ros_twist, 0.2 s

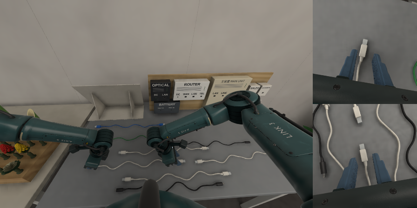R 356 -118 815, -2 -52 -85, -100 2 1, 30. L 361 289 815, 1 52 -85, 100 0 1, 30. Base. Camera 116 -4 1331, 80 -4 -60, -5 -100 0

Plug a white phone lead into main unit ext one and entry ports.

right_twist: {linear: {x: -0.001, y: -0.039, z: -0.063}, angular: {x: 0.00, y: 0.00, z: 0.00}}
right_gripper: {position: 0.030}
left_twist: {linear: {x: 0.000, y: 0.035, z: -0.061}, angular: {x: 0.00, y: 0.00, z: 0.00}}
left_gripper: {position: 0.030}
cmd_vel: {linear: {x: 0.000, y: 0.000}, angular: {z: 0.00}}
